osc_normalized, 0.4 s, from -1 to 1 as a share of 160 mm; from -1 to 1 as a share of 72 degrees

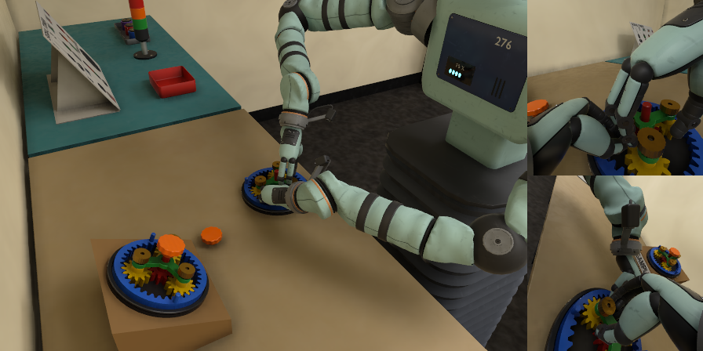R 381 -164 55, 0 0 -100, 71 71 0, 36, tips 13 15 104, 18 64 105, 3 63 105. L 422 -157 16, -34 -60 -72, -87 49 -1, 0, tips 15 -30 105, 14 -47 105, 5 -37 62. Base. Camera 765 490 620, -35 -72 -60, -90 44 0

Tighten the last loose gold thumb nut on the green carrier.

[-0.002, 0.003, 0.057, 0.000, 0.000, 0.000, 0.14, 0.000, 0.000, 0.000, 0.000, 0.000, 0.000, 0.000, 0.000, 0.000, 0.001, -0.001, -0.009, 0.000, 0.000, 0.000, 1.00, -0.011, -0.005, -0.004, -0.007, -0.012, 0.003, 0.000, 0.000, 0.000, 0.000, 0.000, 0.000]
